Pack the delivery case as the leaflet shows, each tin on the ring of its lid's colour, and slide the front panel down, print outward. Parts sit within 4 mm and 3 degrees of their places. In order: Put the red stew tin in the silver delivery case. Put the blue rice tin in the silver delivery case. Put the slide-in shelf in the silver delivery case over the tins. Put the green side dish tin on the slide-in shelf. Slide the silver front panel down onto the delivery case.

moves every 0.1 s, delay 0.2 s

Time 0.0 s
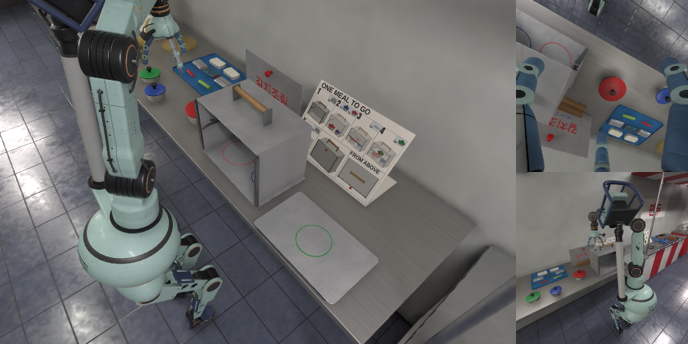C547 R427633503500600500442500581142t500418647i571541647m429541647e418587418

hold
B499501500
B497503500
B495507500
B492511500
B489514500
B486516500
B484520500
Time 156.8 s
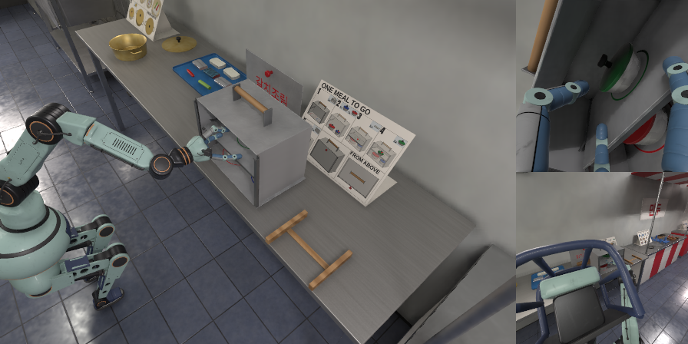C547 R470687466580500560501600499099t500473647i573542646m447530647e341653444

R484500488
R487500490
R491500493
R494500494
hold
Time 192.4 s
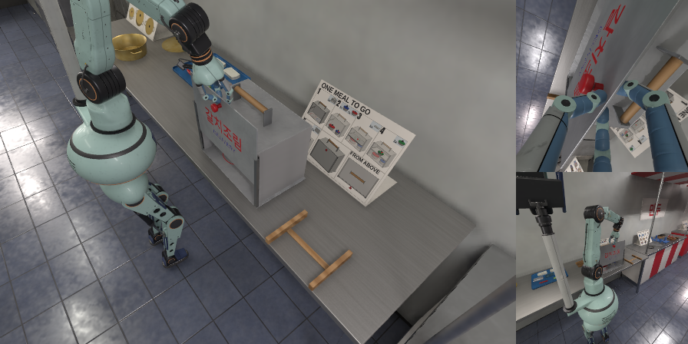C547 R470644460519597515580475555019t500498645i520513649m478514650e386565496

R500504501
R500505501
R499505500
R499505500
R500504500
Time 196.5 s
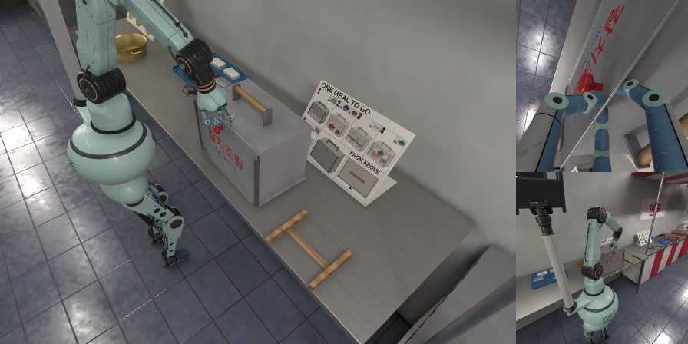C547 R470665460520597515580475555019t500497639i521512649m477513650e392567493

Rt500494496i515509502m485509502
R500501500t500488504i515509502m485509501
R501501500t500489508i515509501m485509500
Ri515509499m485509499
Rt500495505i515509499m485509498
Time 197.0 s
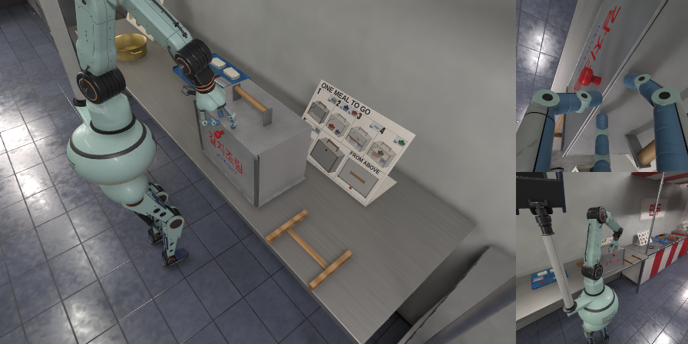C547 R470665460520597515580475555054t500487639i539522652m459524652e392567492

Rt500497503i515509498m485509497
Ri515509497m485508496
Ri515509495m485508495
Ri515509494m485508494
Ri515509493m486508493
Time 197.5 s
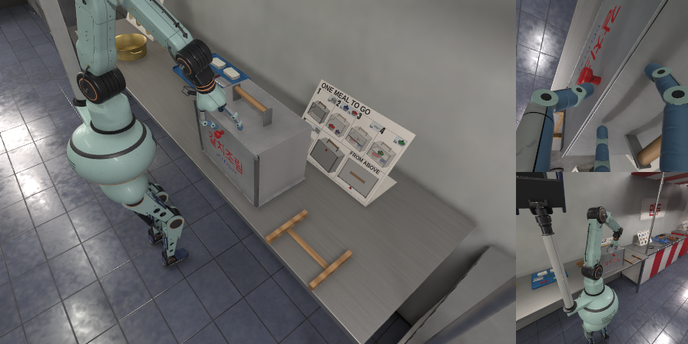C547 R470665460520597515580475555094t500479646i562535650m436537648e392567492

Ri513507493m489506494
Ri510506495m492505496
R500502500
R501504501i503502498
R501505502
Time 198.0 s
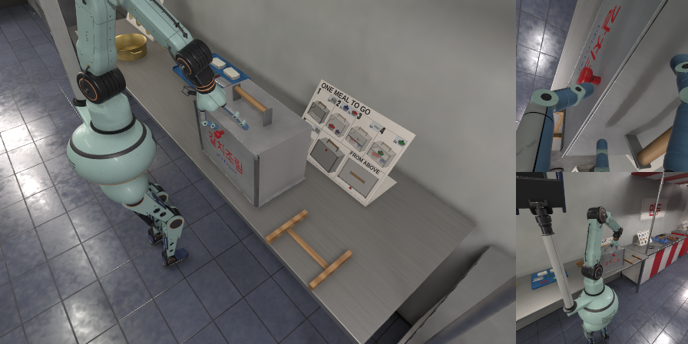C547 R470665460520597515580475555124t500480647i582547641m418547640e392567492

R500504502t500501500
R500504501t500502499
R500505500t500502498
R500504499t500502498
R500503500
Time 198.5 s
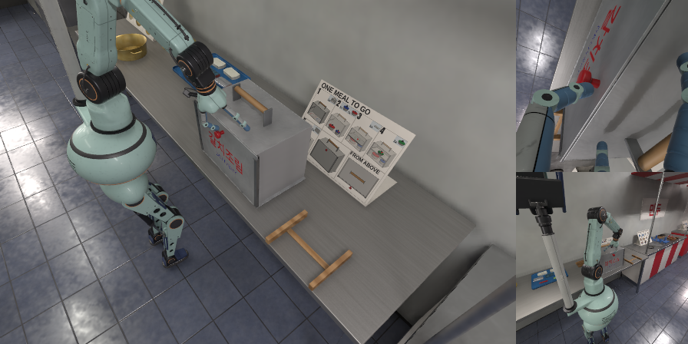C547 R471668461520597515580475555125t500481646i583548639m417548640e393567492

R500502500
R499502500
R499502500
R500502500
Rt500501499
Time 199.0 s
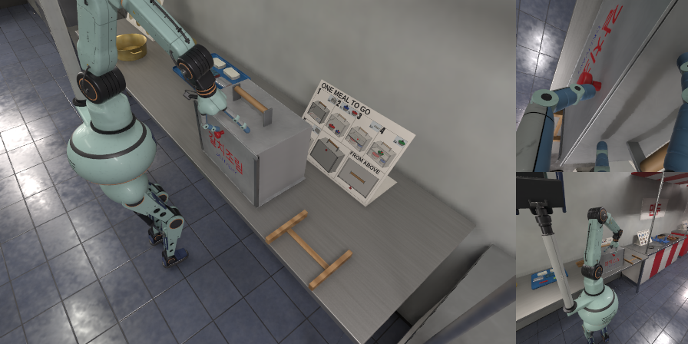C547 R470669461520597515580475555124t500483644i583548639m417548640e393567492

R500502500t500502497
hold
Rt500502497
R501500500t500499501
Rt500497503
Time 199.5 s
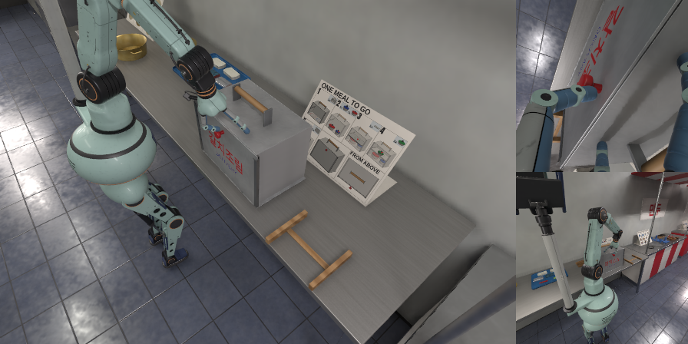C547 R470670461520597515580475555122t500486641i583548639m417548640e394567492

R500500500t500496504
Rt500497503
R500498500t500448503i474485507m526485506
R500494500t500427499i484491507m516491507
R498491499t500406480i500500501m500500499
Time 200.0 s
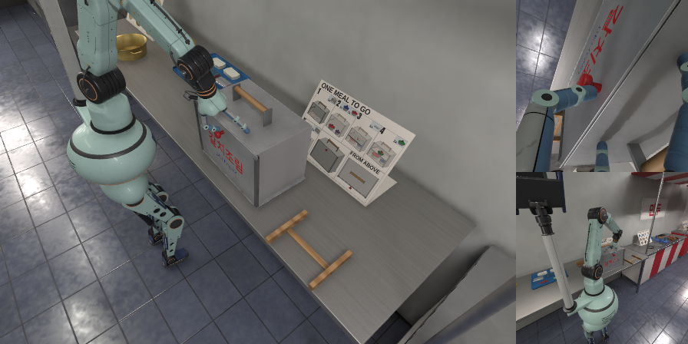C547 R471669461520597515580475555118t500480644i578545642m422545643e393567492

R498487499500500500500t500447482i514508494m486508494
R498480499t500489495
R498475498t500511507
R496472496t500512508
R493473494
